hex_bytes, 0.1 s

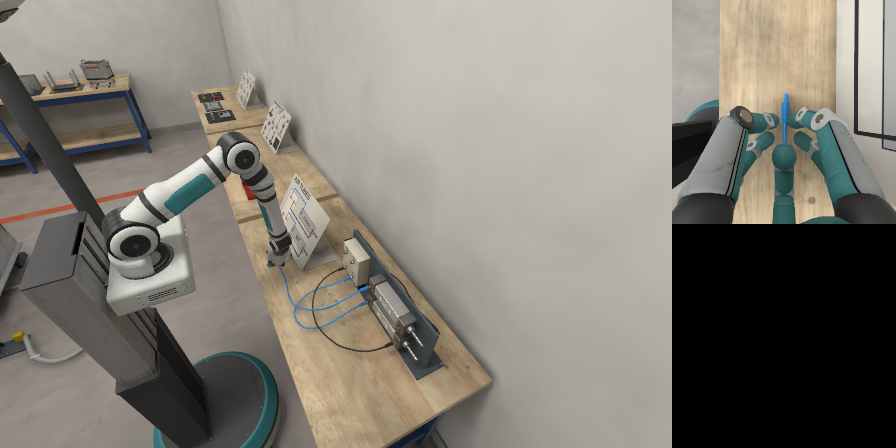R -258 1040 948, -20 90 39, 85 36 -39, 27, tips 0 -23 146, 21 -7 147, 12 16 146, 12 -17 93, -19 -7 146. Base. Camera 1090, 0 65 76, 100 -1 0

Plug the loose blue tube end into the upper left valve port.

8397C18A77D583989AD53800800800800800800800800800800800800800800800800800800
